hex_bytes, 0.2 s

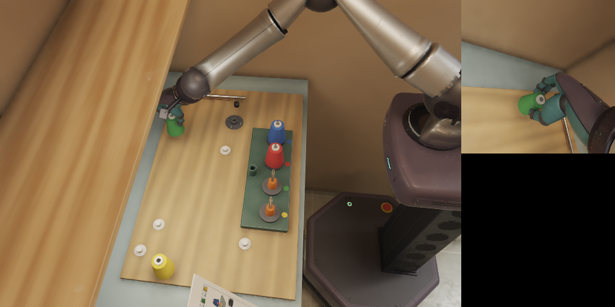R -214 870 702, 0 100 0, -79 0 61, 34, tips 16 23 124, 24 73 125, 6 71 125, -10 41 57, -21 41 51. Base. Camera 1758, -4 83 55, 100 5 0

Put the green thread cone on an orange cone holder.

8007F27F9800800800CC9800800800800800800800800800800800800800800800800800800
